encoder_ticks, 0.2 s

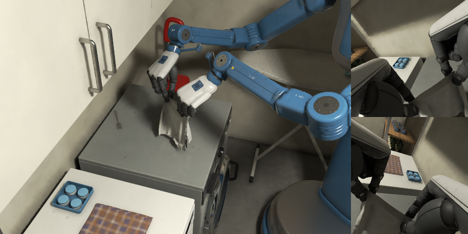R joints 15 40 -1 97 59 -71 -7, 734 -435 1069, 1 21 -98, 96 28 7, 0, tips 22 53 178, 24 73 178, 9 64 89, -14 62 79, -31 60 72. L joints 67 -4 -91 80 25 -76 95, 718 -309 1068, 8 -18 -98, -100 -1 -8, 0, tips 21 -53 178, 24 -74 179, 9 -64 89, -14 -61 79, -31 -60 71. Torso joints 615. Camera 1300 740 2044, -35 -68 -64, -89 46 0
2220,2503,2041,3155,2718,1238,1967,0,22,53,178,24,73,178,9,64,89,-14,62,79,-31,60,72,2815,2002,1014,2963,2335,1178,3134,0,21,-53,178,24,-74,179,9,-64,89,-14,-61,79,-31,-60,71,615

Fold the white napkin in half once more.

2180,2488,2070,3198,2628,1275,2072,0,25,85,165,30,42,164,9,64,89,-15,61,79,-30,60,72,2832,2015,1001,2935,2352,1293,3052,1,24,-85,166,29,-43,165,9,-64,89,-14,-62,79,-31,-59,71,614
